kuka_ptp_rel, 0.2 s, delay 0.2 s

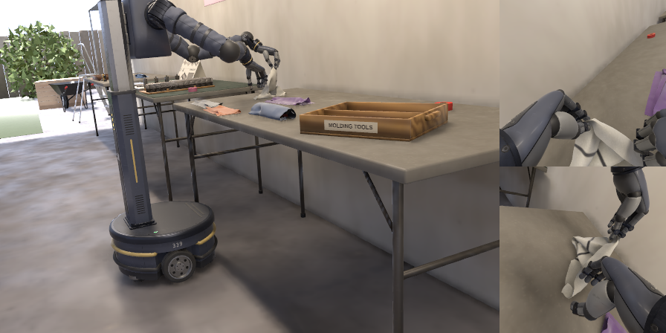R joints 49 36 -69 105 31 -63 44, 543 -84 871, 3 0 -100, 92 39 3, 46, tips 15 16 125, 21 77 126, 4 77 125, -13 77 122, -27 80 109. L joints 53 9 -45 67 50 -53 8, 681 -37 952, 3 -34 -94, -85 49 -20, 0, tips 15 -40 126, 21 -54 126, 3 -49 127, -13 -47 122, -27 -49 109. Torso joints 736. Base. Camera -506 -2321 1086, 39 89 -25, 90 -42 -8

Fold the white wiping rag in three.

R: PTP_REL {A1 -0.07, A2 -0.20, A3 -0.38, A4 -0.42, A5 0.38, A6 1.01, A7 -1.19}
R: GRIP(42.7)
R: SET_thumb({thumb_x 0.0, thumb_y 1.1, thumb_z 0.0})
R: SET_index({index_x 0.0, index_y -2.2, index_z 0.0})
R: SET_middle({middle_x 0.0, middle_y -1.1, middle_z 0.0})
R: SET_ring({ring_x 0.0, ring_y -1.2, ring_z 0.0})
R: SET_little({little_x 0.0, little_y -1.2, little_z 0.0})
